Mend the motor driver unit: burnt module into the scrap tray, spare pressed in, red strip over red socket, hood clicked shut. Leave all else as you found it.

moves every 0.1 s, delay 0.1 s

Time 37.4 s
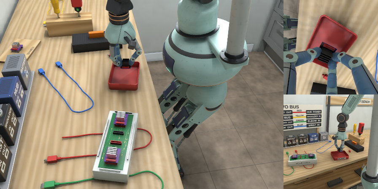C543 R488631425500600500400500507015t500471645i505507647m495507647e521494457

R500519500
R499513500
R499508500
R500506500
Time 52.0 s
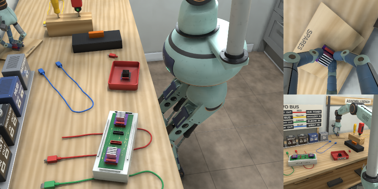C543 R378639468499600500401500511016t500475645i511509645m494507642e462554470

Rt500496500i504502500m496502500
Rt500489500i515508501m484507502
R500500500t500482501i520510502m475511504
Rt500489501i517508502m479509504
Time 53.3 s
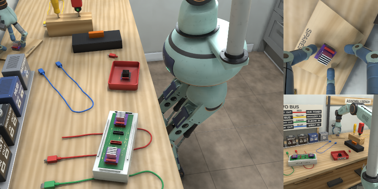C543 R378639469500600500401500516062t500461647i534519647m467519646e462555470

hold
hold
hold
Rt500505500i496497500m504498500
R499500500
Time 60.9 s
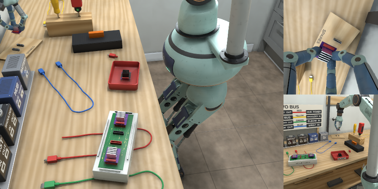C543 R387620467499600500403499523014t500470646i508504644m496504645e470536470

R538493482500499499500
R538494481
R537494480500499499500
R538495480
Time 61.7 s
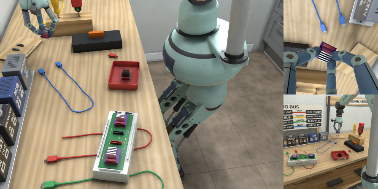C543 R420615450499600500402499521014t500470646i508504644m496504645e493509463

R528498470
R526499468500499500500t500507498i495498498m506495496
R523500467
R522500465
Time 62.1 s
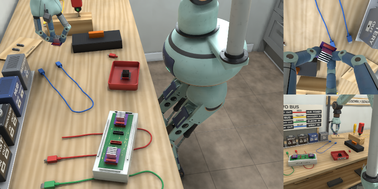C543 R432615437499600500402499520014t500470646i508504644m496504645e501504459

R522500464
R522501464
R521500465499499500500
R521500465
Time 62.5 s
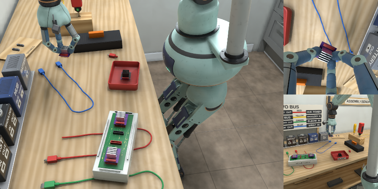C543 R442615421499600501402499520014t500470646i508504645m496504645e505502454

R522500464500499500500
R522500466
R523500466
R523501465499500500500
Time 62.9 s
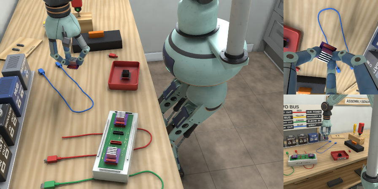C543 R452615406498600501402498519014t500470646i508504645m496504645e509502449

R523501464499499501500
R523500464
R523500465
R523501464
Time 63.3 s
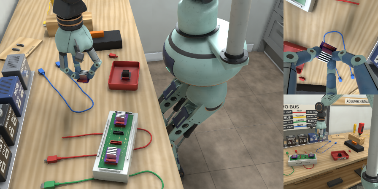C543 R462615390497600500402497518014t500470646i508504645m496504645e511503443

R523501463
R523500463500499500500
R523500464
R522501465499499500500
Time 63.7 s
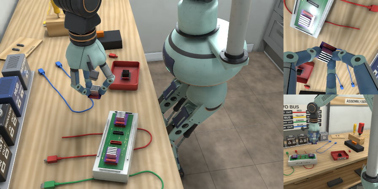C543 R472615374497600501402497517014t500470646i508504645m496504645e513505435

R521500463
R521501464
R521505466
R517514473
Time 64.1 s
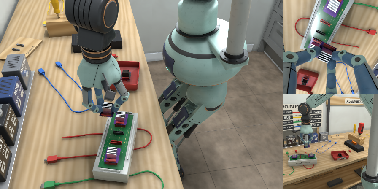C543 R481616358497600500401497517014t500470646i508504645m496504645e516508427

R511521483500499501500
R506523492
R503519498499500500500
R500511501m505494497
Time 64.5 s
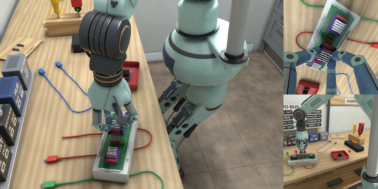C543 R485624352496600501401496516014t500470646i508504645m496504645e516514419

hold
hold
hold
R500502500
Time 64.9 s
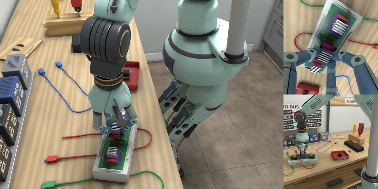C543 R485626352496600500401496516014t500470646i508504645m495504646e516514418

R500504500499499500500
R500505500499499499500
R500505500499499499500
hold
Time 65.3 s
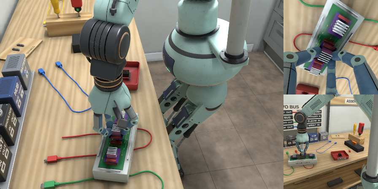C543 R485628352497600499401497515014t500470646i508504645m495504646e515515418

hold
hold
R499501500
hold
R499501500
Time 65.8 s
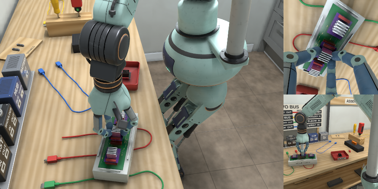C543 R485628352497600498401497515014t500470646i508504645m495504646e515515418

R499501500
hold
R500502500
R500502500
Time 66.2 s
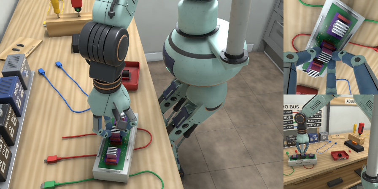C543 R485629352497600498401497515014t500470646i508504645m495504646e515515418

R500502500
R499502500
R499503500m506495496
hold
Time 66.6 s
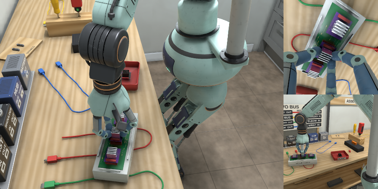C543 R485630352497600498401497515014t500470646i508504645m495504646e514516417

hold
R500502500
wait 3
R500503500
R500504500
hold
R500504500
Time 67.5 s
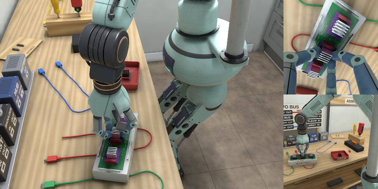C543 R485630352497600498401497515014t500470646i508504645m496504646e514516417

hold
R500504500
hold
hold
Rt500511497i491495495m510492493
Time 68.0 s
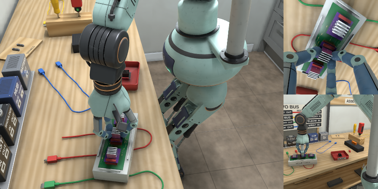C543 R485630352497600498401497515014t500470646i508504645m496504646e514516417

Rt500515494i486492490m515489488
R500504500i485492490m516489488
R500504500t500516494m516489488
R500504500
R500505500
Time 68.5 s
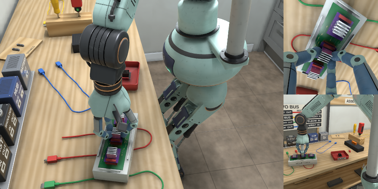C543 R485630352497600498401498515012t500471646i507504644m496504645e514516417

R500506500
R500506500
R500505500
R500505500t500515495
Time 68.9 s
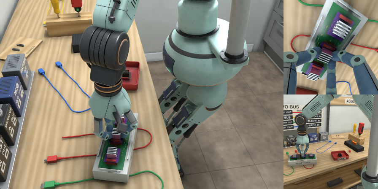C543 R485631352497600498401498515012t500471646i507504644m496504645e514516417

hold
hold
R500506500
R500507500
R500508500
R500509500
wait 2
R500507500
R500505500
R500503500
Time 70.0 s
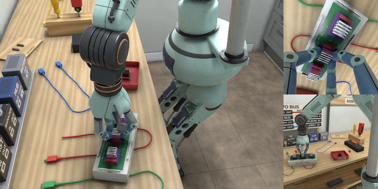C543 R485631352498600498401498515012t500471646i507504644m496504645e514517417

R500502499
R500501499
R499499500
R499498500
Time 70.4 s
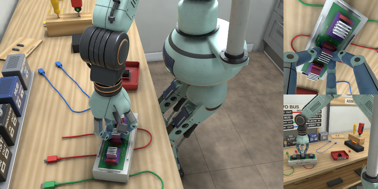C543 R485631352497600498401498515012t500471646i507504644m496504645e514517417

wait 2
Rt500508498i492496496m508494495
R500500500t500501500i499500500m501500500
Rt500498500i502501500m498501500
Rt500496500i503502500m497502500
Rt500490500i514508501m486507500
